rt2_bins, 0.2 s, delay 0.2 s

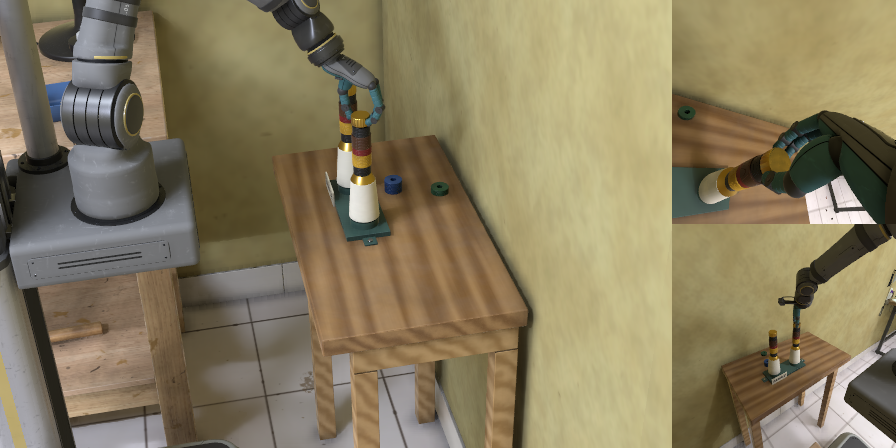R 476 112 229, 0 0 -100, 80 -60 -1, 25, tips 13 20 104, 20 58 105, 5 58 105. Base. Camera 172 -1542 1129, 13 82 -55, 98 -18 -5

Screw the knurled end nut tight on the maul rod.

0 128 128 128 128 127 45 222 128 127 129 128 128 128 128 128 128 128 128 128
